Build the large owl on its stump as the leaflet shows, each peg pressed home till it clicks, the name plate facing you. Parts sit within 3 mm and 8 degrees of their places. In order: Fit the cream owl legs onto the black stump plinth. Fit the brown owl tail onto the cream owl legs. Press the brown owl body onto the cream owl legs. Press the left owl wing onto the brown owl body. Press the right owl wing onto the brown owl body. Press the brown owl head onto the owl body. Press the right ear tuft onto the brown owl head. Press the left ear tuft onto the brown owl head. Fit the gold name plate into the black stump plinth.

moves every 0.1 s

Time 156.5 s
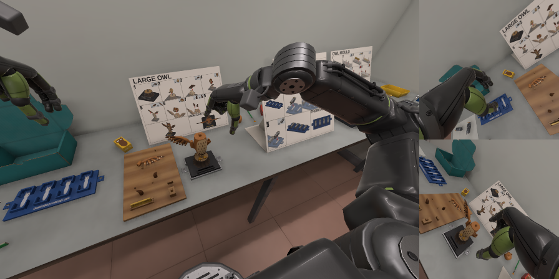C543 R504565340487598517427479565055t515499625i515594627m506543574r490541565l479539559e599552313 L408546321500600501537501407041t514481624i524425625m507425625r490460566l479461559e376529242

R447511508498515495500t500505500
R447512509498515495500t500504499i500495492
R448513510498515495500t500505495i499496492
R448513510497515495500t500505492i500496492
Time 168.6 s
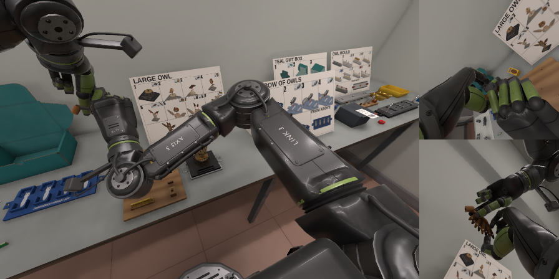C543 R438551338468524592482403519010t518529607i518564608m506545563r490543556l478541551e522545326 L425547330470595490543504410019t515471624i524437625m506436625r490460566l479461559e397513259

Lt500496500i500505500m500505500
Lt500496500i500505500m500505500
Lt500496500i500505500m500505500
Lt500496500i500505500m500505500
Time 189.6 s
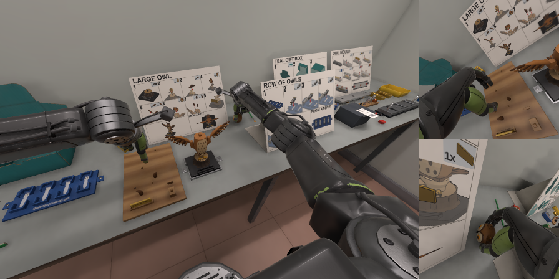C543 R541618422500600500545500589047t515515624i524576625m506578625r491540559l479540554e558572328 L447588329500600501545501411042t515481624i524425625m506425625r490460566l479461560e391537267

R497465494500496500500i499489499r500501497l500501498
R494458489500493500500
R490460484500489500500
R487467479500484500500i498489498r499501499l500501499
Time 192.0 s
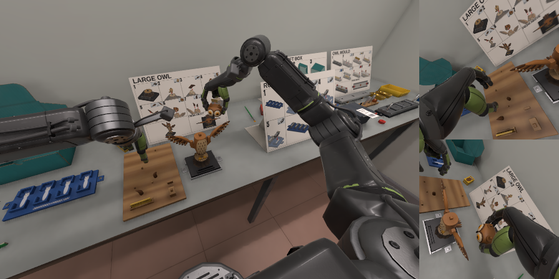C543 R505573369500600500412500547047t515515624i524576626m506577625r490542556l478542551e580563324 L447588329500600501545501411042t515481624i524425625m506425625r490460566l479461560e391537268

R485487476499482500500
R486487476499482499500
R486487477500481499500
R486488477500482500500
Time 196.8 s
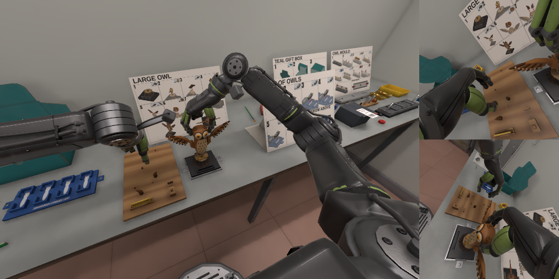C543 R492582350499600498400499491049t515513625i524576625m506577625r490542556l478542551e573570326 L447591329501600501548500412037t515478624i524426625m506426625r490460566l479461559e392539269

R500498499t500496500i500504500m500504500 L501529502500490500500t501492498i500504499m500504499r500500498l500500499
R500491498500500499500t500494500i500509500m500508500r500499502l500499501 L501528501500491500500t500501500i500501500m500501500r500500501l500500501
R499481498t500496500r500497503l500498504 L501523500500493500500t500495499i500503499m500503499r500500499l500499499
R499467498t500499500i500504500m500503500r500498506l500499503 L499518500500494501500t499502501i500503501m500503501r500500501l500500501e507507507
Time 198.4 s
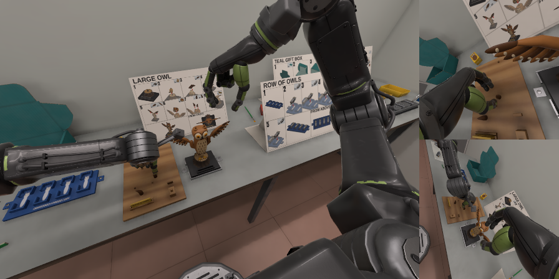C543 R510545329499600500412499547035t515522624i524571625m506572625r490541566l479539560e586549321 L448609331500600501563501423027t515474624i524432626m506432625r490460566l479461559e397548275

R514501482500513499500t500504500i500495500m500496500e516493490
R510500486499510499500t500504500i500496500m500496500
R508499490499508500500t500504500i500497500m500496500 L499499499
R505499493500505500500t500501500i500499500m501500500
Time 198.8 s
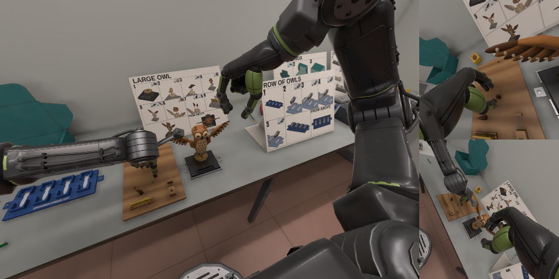C543 R515545323499600500421499561025t515526624i524566625m506567625r490541566l479539560e591546318 L448609331500600501563501423027t515474624i524432626m506432625r490460566l479461559e397548275

R503500494500503499500t500506498i500497499m500498499r500500499l500500499
Rt500502500i500499500m500499500r500499500l501500500
R500499498t500504500i500498500m500498500l500500499
R500499498500500500500t500508498i499496499m500496499r500500498l500501498
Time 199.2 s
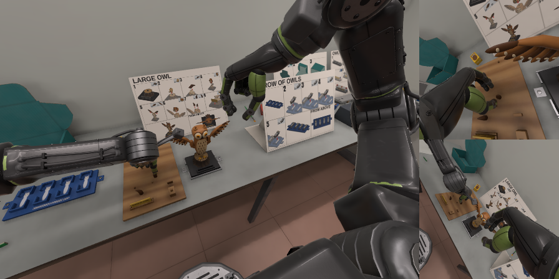C543 R516546321500600500422500563020t515530624i524564625m506565625r490540566l479539559e592546317 L447609331500600501563501423027t515474624i524432626m506432625r490460566l479461559e397548275

Rt500499500i500501500m500501500r500500501l500500501
Rm500501501r500500501l500500501 L500498499t500499500i500501500m500501500
L500490499t500495499i500503499m500503499r500500499l500500499
L499482499t500497500i500502500m500502500r500500501l501500500
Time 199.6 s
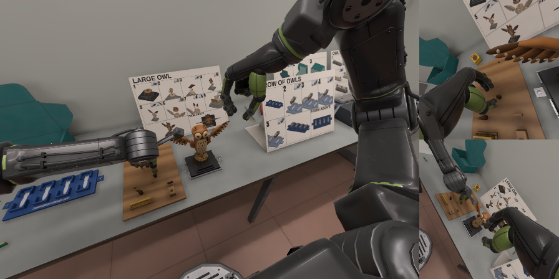C543 R516546321499600500423500563020t515530624i524565625m506565625r490540566l478539560e592546317 L448607331500600501563501423025t515473624i524433625m506433625r490460566l479461559e397547275

L499480499t500496499i500502499m500502499r500500499
L499483499t500500501i500501500m500501500r500500501l500500501
L499486499t500498500i500501500m500502500r500500499l499500500
L500490499t500494498i500503499m500504499r500500498l500500498
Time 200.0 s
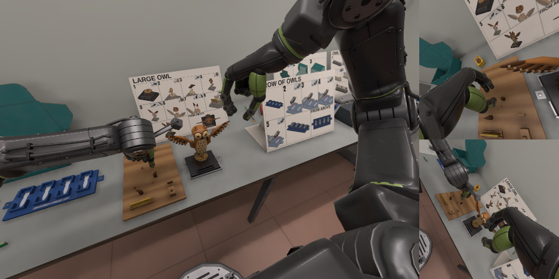C543 R516546321499600500423500563021t515529624i524565625m506565625r490540566l478539560e592546317 L447600331500600501563501423020t515471624i524435625m506435625r490460566l479461560e396544274

L500494499t500498500i500500501m500501500r500501500l501500500
Lt500502501m500499501r500500501l501500501
Li500499501l500500501
hold
Lm500499500 B500500501
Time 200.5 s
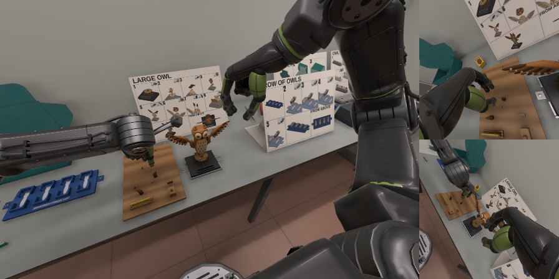C543 R516546321499600500423500563021t515529624i524565625m506565625r490540566l478539560e592546317 L448599331500600501563501423019t515470624i524435626m506436626r490460566l479461560e397543274

Lt500501500 B497498509
B493495525
B488491541
B484488554
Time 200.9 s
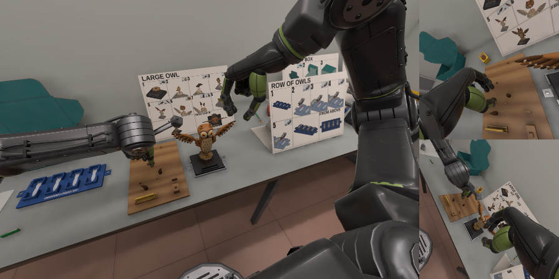C543 R517546321499600499423500563021t515529624i524565625m506565625r490540566l478539560e592546318 L448599331500600501563501423021t515471624i524436626m506435625r490460566l479461559e397543271

B482487562
B482486565
B483487562
B485489554
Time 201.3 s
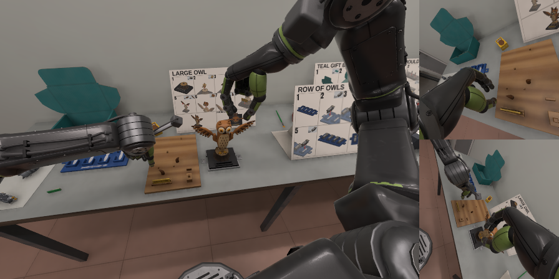C543 R516546321499600500423500563021t515529624i524565625m506565625r490540566l478539560e592546318 L448599331500600501563501423021t515471624i524436626m506435625r490460566l479461559e396543274

B488492541
B493495525
hold
hold
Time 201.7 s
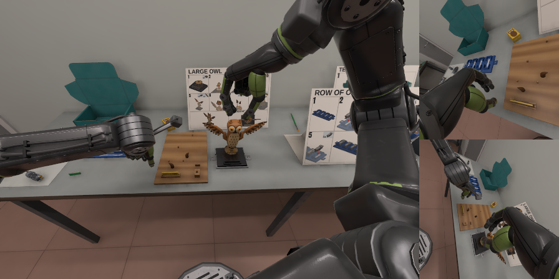C543 R516546322499600500423500563021t515529624i524565625m506565625r490540566l478539560e592546318 L447599331500600501563501423021t515471624i524436626m506435625r490460566l479461559e396543275

L506501506500503500500i500499500 B500500500
L516502513500505500500t500501500m500499500
L525502519500508500500
L531503524500511500500t500502500i500498500m500498500
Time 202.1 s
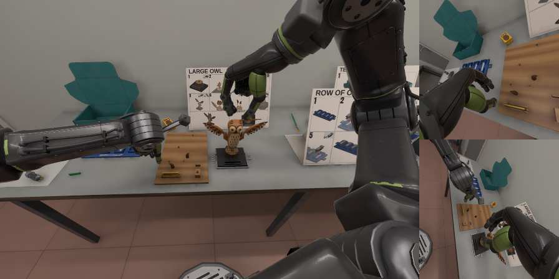C543 R516546321499600500423500563021t515529624i524565625m506565625r490540566l478539560e592546317 L454600337500600501557500418022t515472624i524435626m506434625r490460566l479461559e402544278

L534506529500512500500e529504518
L534507530500512500500t500502500i500498500m500498500e530506517
L529507526501511499500m500499500e527506514
L524508520501509499500
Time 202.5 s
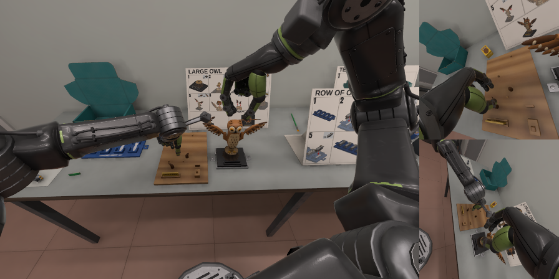C543 R516546321499600500423500563021t515529624i524565625m506565625r490540566l478539560e592546317 L467603348500600500544500410026t515474624i524433626m506433625r490460566l479461559e414547285

L516509514501506500500
L510510508501503500500
L504509503
L501507500501501499500
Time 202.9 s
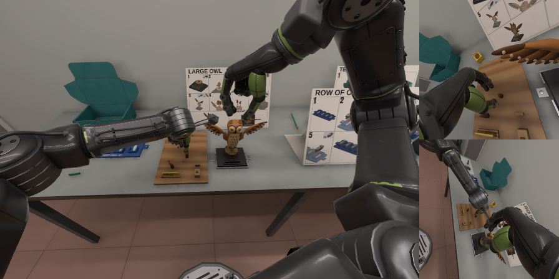C543 R516546321499600500423500563021t515529624i524565625m506565625r490540566l478539560e592546317 L474608354500600500536500407027t515474624i524432626m506432626r490460566l479461559e419550287

L499504499
L499501499500500500500
hold
hold
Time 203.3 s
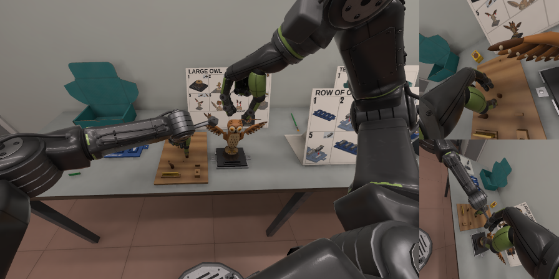C543 R516546321499600500423500563021t515529624i524565625m506565625r490540566l478539560e592546317 L474609354500600500536500407027t515474624i524432626m506432626r490460566l479461559e419551287

R499497499 L499496499
R499490499e500492500 L499489499e501490500
R499481498e500484500 L499481499e501483500
R499476498e499480501 L500476499e501481500
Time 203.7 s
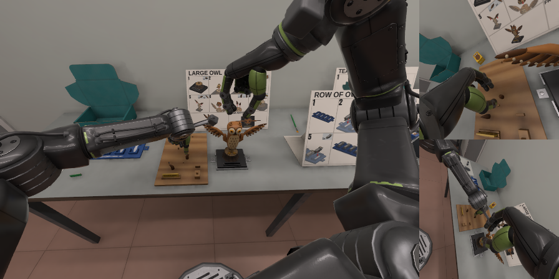C543 R516544321499600500422500563021t515529624i524565625m506565625r490540566l478539560e591545317 L474608354500600500536500407027t515474624i524432626m506432626r490460566l479461559e419550287

R500477498e499480501 L500477498e501480500
R500480499e502481499 L499480498e501480500
R500488499e505486498 L499488498e501486501
Le500494500
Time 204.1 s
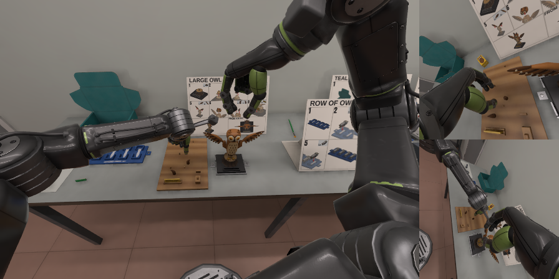C543 R516544321499600500423500563021t515529624i524565625m506565625r490540566l478539560e592544317 L474608354500600500536500407027t515474624i524432626m506432626r490460566l479461559e419549287

L500499499
hold
hold
L499498499
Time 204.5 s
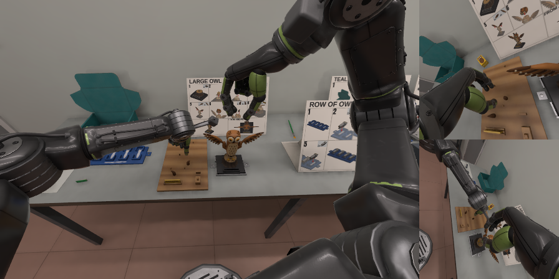C543 R516546321499600500423500563021t515529624i524565625m506565625r490540566l478539560e592546317 L474609354500600500536500407027t515474624i524432626m506432626r490460566l479461559e419551287

L498496495501501500500
L495490487503503501500
L492483478506504502500t500499500i500501500m500501500
L489476469508506503500
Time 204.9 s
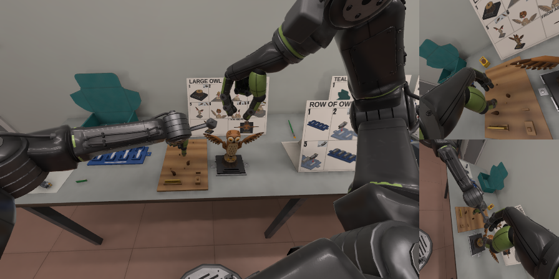C543 R516546321499600500423500563021t515529624i524565625m506565625r490540566l478539560e592546317 L472605349499600505532505406026t515474624i524433626m506432625r490460566l479461559e414548285

R497500499500498500500 L487471463510508503500t500496499i500502499m500502499
R495503501500495500500 L486470459510509503500t500499500i500501500m500501500
R492508504500491500500 L486472460509508502500t500497500i500502500m500502500e472481478
R490512507500487500500 L488475465509507502500t501494498i500503499m500503499r500500498l500500498
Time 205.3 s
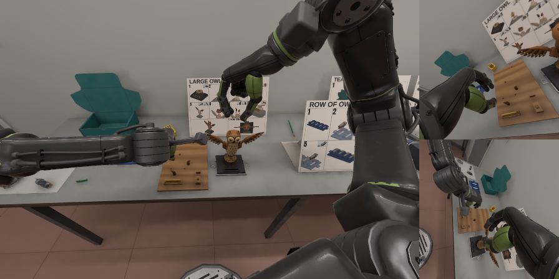C543 R515548323499600499418500557021t515529624i524565625m506565625r490540566l478539560e591548318 L466593333497598521520521404022t515472624i524434625m506434625r490460566l479461559e400540276

R488514509500484500500 L490480472507506502500t500498500i500501500m500501500r499500500l501500500
R487515510501483500500 L492485479505505501500t500502500r500500501l500500501
R486516510501482500500 L494489485503503500500r500500501
R486517510500482500500 L496491489502502500500
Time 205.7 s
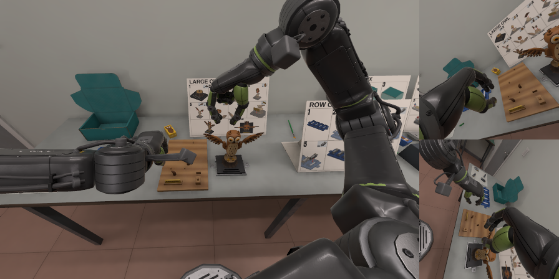C543 R509555328500600500406500534021t515529624i524565625m506565625r490540566l478539560e589555320 L463586324497595530513530406020t515471624i524435625m506435625r490460566l478461560e393537269

R486517510500482500500t500499501m500501500 L498494493
R486516510500482500500 L499497496
R486516509500482500500t500499500i500501500
R486516509501482500500
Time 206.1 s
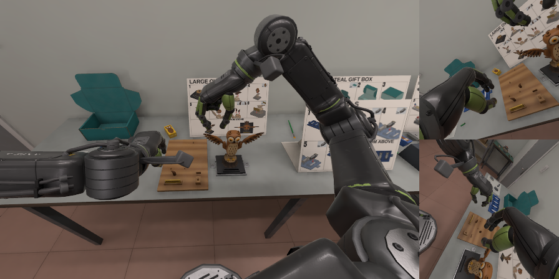C543 R503563333500600499400500506023t515528625i524565625m506566625r490540566l478539560e584561322 L462585322497595531512531406021t515472624i524435625m506435625r490460566l478461560e392536268

R486516510501482501500
R486515510500482501500 L499499499501500500500
R486515510500482500500t500499500i500501500
R486515509501482500500
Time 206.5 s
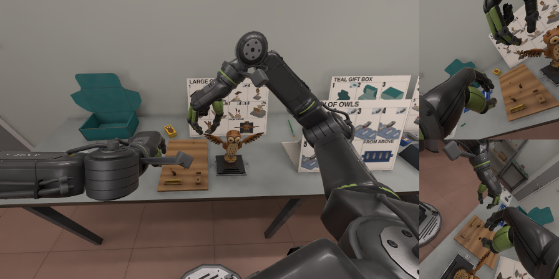C543 R498570337500600499402500482023t515528624i524566625m506566625r490540566l478539560e576565325 L462585322497595532512532406021t515472624i524435625m506435625r490460566l478461560e392536268

R485516509501482500500 L500499498
R486516510501482500500
R486516510501482500500m500501500
R486515510500482500500
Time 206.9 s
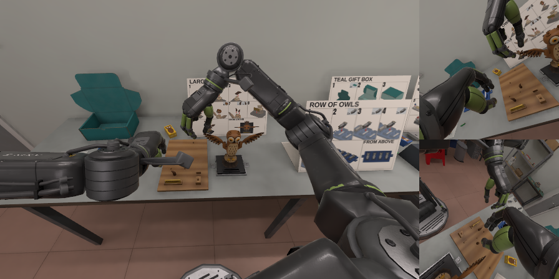C543 R491578343500600500412500452024t515527624i524567625m506566625r490540566l478539560e566569328 L462585322497595532512532406021t515472624i524435625m506435625r490460566l478461560e392536268

R486515510500482500500
R486515510501482500500
R486515509501482500500t500499500i500501500e474495504
R486516509501482500500e476491503
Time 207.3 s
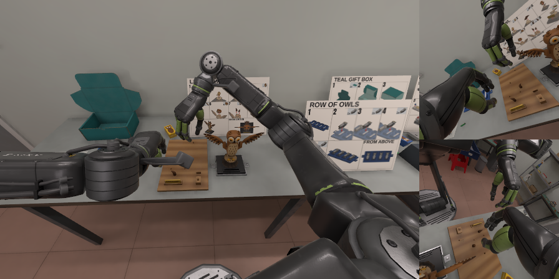C543 R486585347500600500427500432025t515527624i524567625m506567626r490540566l478539560e554568330 L463585322497595532512532406021t515472624i524435625m506435625r490460566l478461560e392536268

R486519510501482500500e474491502
R486524510501482500500e470494501
R487532510501483500500m500501500
R489540509501485500500
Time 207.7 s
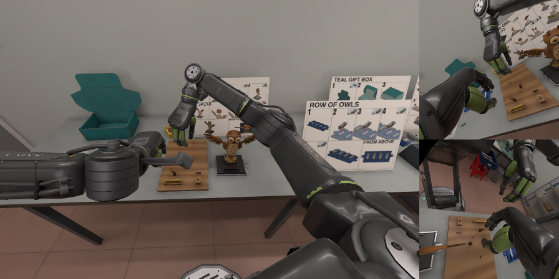C543 R479597353500600500451500413026t515526624i524568625m507567626r490540566l478539560e542567330 L463585322497595532512532406021t515472624i524435625m506435625r490460566l478461560e392536268

R492544506501489500500
R495540502501494500500
R498534500501497500500
R500524499
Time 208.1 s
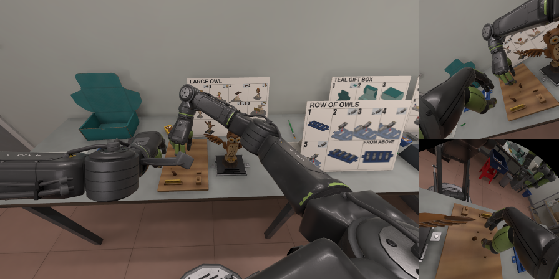C543 R477616354501600500462500408027t515526624i524568625m507568626r490540566l478539560e535573328 L463585322497595532512532406021t515472624i524435625m506435625r490460566l478461560e393536268

R501516499500500501500
R501511499
R500507499
hold
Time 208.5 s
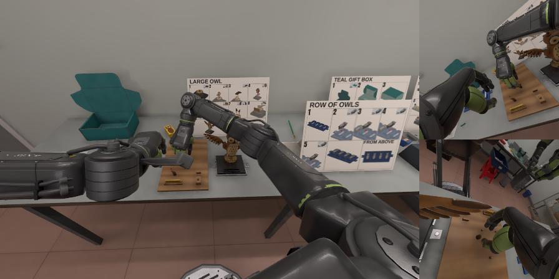C543 R477622355500600500462500408027t515526624i524568625m507568626r490540566l478539560e535575327 L463585322497595532512532406021t515472624i524435625m506435625r490460566l478461560e392536268

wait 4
R501499499 L501499499
hold
R501499499
hold
hold
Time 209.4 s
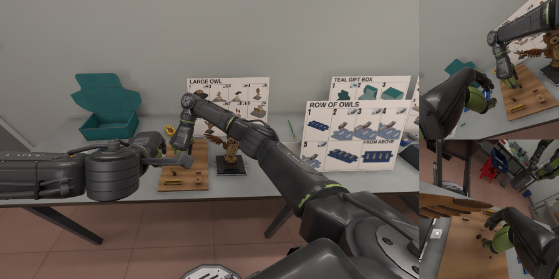C543 R477622355500600500462500408027t515526624i524568625m507568626r490540566l478539560e535576327 L463585322497595532512532406021t515472624i524435625m506435625r490460566l478461560e393536268

R501502499500503500500
R501506499500506499500
R502510499500507499500
R502513499500507500500
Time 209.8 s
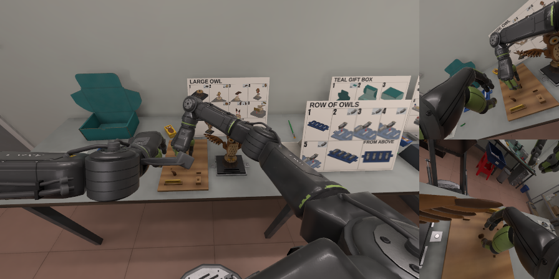C543 R478626355501600500454500411027t515526624i524568625m507568626r490540566l478539560e537578327 L463585322497595532512532406021t515472624i524435625m506435625r490460566l478461560e393536268

R501514499500505500500
R500513499
R500511498500501500500
R502512498
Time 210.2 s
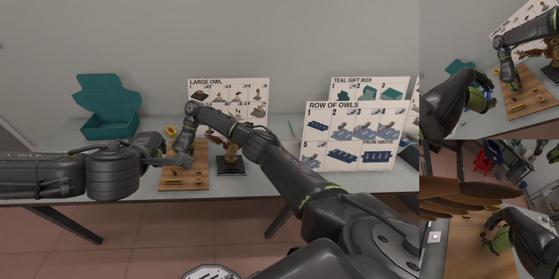C543 R477629356500600502451502413027t515526624i524568625m507568626r490540566l478539560e538580328 L463585322497595532512532406021t515472624i524435625m506435625r490460566l478461560e393537270

hold
hold
R502500501500500500500
hold
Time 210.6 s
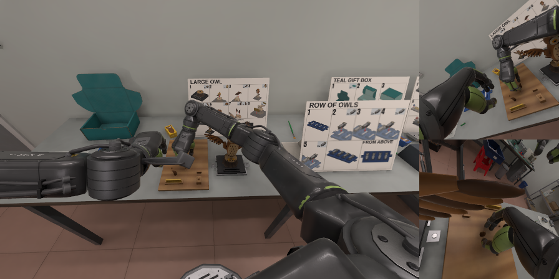C543 R477629357500600502451502413027t515526624i524568625m507568626r490540566l478539560e537580327 L463585323497595532512532406021t515472624i524435625m506435625r490460566l478461560e393537269

hold
hold
hold
R501496500500500500500
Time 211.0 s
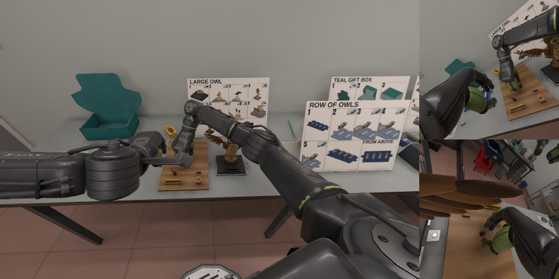C543 R477629356500600502451502413027t515526624i524568625m507568626r490540566l478539560e537580327 L463585322497595532512532406021t515472624i524435625m506435625r490460566l478461560e393537269

R501493500
R501490499
R501491498
R500495498
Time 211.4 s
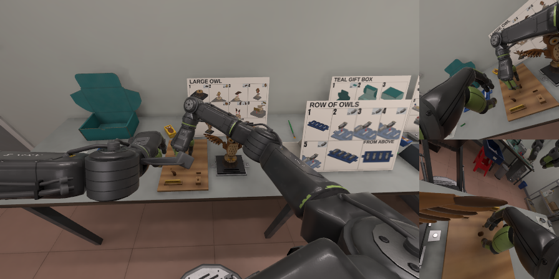C543 R476626356500600502451502413027t515526624i524568625m507568626r490540566l478539560e538579327 L463585322497595532512532406021t515472624i524435625m506435625r490460566l478461560e393536268

hold
hold
hold
hold
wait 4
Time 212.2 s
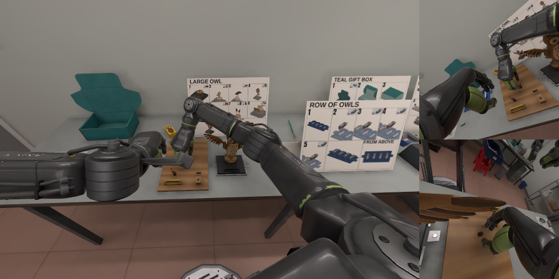C543 R476626356500600502451502413027t515526624i524568625m507568626r490540566l478539560e538579327 L463585322497595532512532406021t515472624i524435625m506435625r490460566l478461560e393536268

R501488499t500504500i500496500m500494500
R501475499
R500462499t500504500i500496500m500494499
R500454498t500504500i500496500m500494499
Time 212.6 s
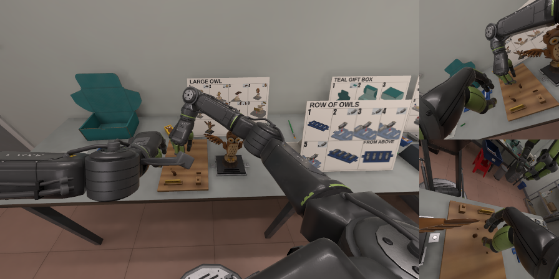C543 R476614356500600502451502413017t515530624i524563625m507562625r490540566l478539560e538575328 L463585322497595532512532406021t515472624i524435625m506435625r490460566l478461560e393536268

R503448495500502500500i500496500m500495500
R507448491500505499500t500503500i500495500m500496500e512480505
R515454485500510499500t500504500i500495500m500496500e530481505
R523461479499514500500t500504500i500495500m500495500e542489503
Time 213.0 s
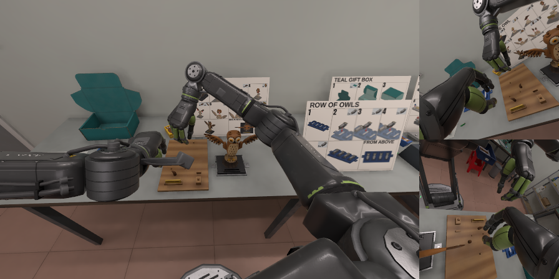C543 R480594352500600503444503417009t515534624i524558625m507557625r490540566l478539560e546566330 L463585322497595532512532406021t515472624i524435625m506435625r490460566l478461560e393536268

R528471476499517500500t500504500i500495500m500495500e545498499
R528479476499518500500t500504500i500495500m500495500e545502495
R529484478498518501500t500504500i500495500e545503492
R529487480498519501500t500504500e545503489
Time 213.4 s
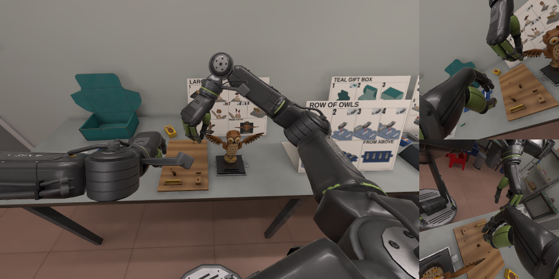C543 R492584343500600502424502435000t515539624i524552626m507551625r490540566l478539560e566566328 L463585322497595532512532406021t515472624i524435625m506435625r490460566l478461560e392537268

R529489483498519501500t500504500e543501487
R530490487498518502500t500502499i499498499m500499499 L500500500
R530493490498518502500t500507497i499496498m499497498r500501498l501500499 L503506506498498500500
R529495491498519502500t501511496i498494498m499495497r500500497l501500497e538502479 L506513513496496500500i500499500m500499500
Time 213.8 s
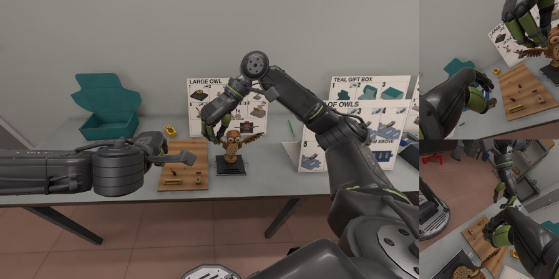C543 R506580336498600500407498463000t515541624i524550625m506550625r490540565l479539559e585566321 L464587324497596529514530405021t515472624i524435625m506435625r490460566l478461560e393537270

R530497493498519502500r500500497 L509521522494495499500
R530498495499518503500m500495498r500500497l501500497 L511527529492493498500t500501500i500498500m500498500
R530498496499518503500r500500497l501500498 L512530533491492498500i500499500
R529499496499518503500r500500497l500500498 L512531534491492498500t500502501i500499500e531517522
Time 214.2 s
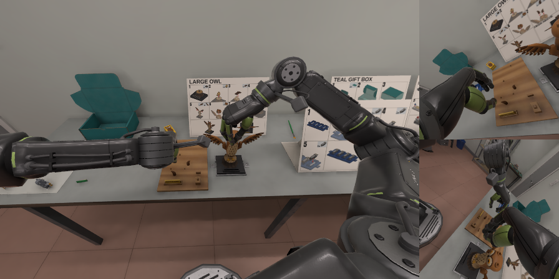C543 R520579334494600500401494491000t515542624i523550625m507549625r490540561l479539555e602565308 L469600337496599516524517404024t515472624i524434625m506433625r490460566l478461560e403544279

R529499496500519503500r500500497l500500498 L512532534491491497500i500499500m500499500e532517520
R529499496500519503500r500500497l500500498 L512532533492491497500
R529499496500518503500r500501497l500501498 L509528528494493497500t500501500
R529499496500518503500l500501498 L507524522495495497500
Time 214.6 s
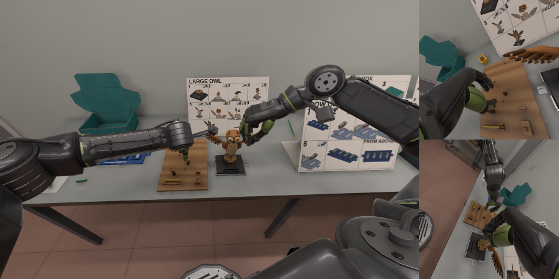C543 R532579333489599503403489520000t515542624i523550625m507549625r491540558l479540553e617556289 L473613351499600503536503407026t515474625i524433625m506433625r490460566l478461560e416552286

R529499496501519503500 L504520514497496498500
R529499496501518502500r499501499l500501499 L502516507499498499500
R526499496501516502500l500501499 L501511503
R522499496501514502500r499501499l500501499 L500508501
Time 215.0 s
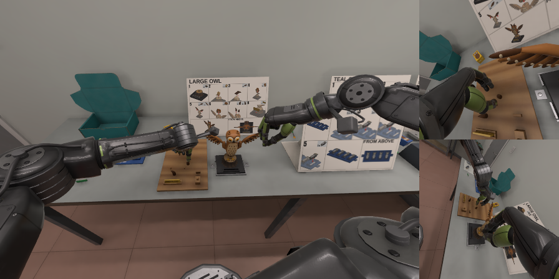C543 R544579332487599507410485542000t515542624i523550625m507549625r490541557l478541552e624541267 L475620354500600501539500408027t515474625i524433625m506433625r490460566l478461560e421558288

R516499497501511502500r500502499
R512499498501508501500
R508499499500505500500 L499499499
R505499498500503500500
